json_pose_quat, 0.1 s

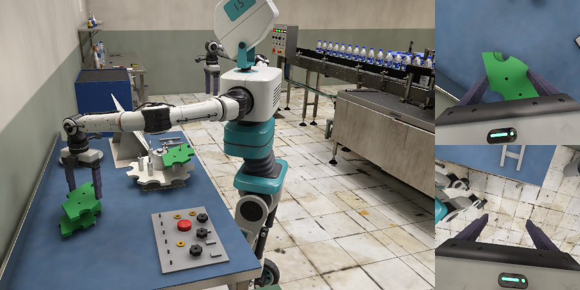R 360 -379 259, 0 0 -100, 66 -75 0, 108. L 517 522 80, 0 0 -100, -100 5 0, 107. Base. Camera -283 1383 699, 30 -88 -37, -94 -33 1
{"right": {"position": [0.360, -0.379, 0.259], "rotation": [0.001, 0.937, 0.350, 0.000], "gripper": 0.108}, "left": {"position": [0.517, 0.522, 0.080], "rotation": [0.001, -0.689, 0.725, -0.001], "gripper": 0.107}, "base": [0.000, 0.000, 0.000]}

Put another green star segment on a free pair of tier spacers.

{"right": {"position": [0.360, -0.380, 0.259]}, "left": {"position": [0.511, 0.483, 0.123], "rotation": [0.001, -0.764, 0.645, 0.000], "gripper": 0.097}}
